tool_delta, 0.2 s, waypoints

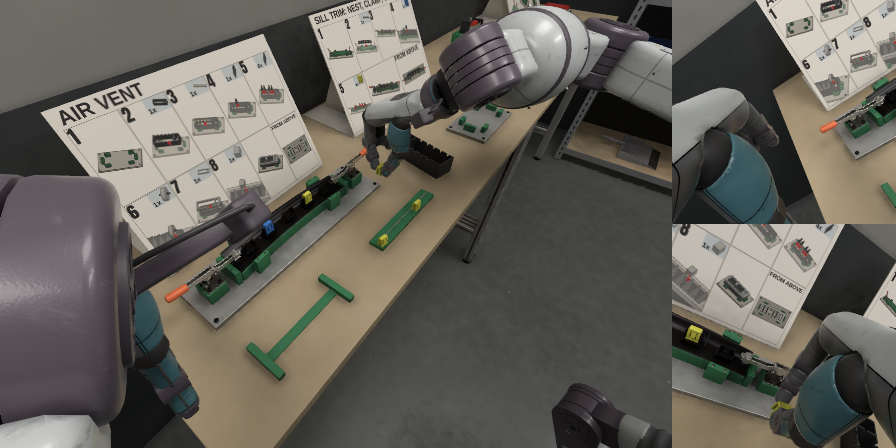R 87 390 540, -4 100 5, -63 -7 77, 0, tips 21 44 153, 24 70 154, 9 56 79. L -187 309 139, 0 100 0, 78 0 -63, 83, tips 21 14 152, 22 -126 154, 9 -54 93. Camera 493, 0 72 70, 100 0 0

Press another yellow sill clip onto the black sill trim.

R540529500499500496500t501513496i502487495m500500500 L500500500500500500499t500500500i500497499m500500500
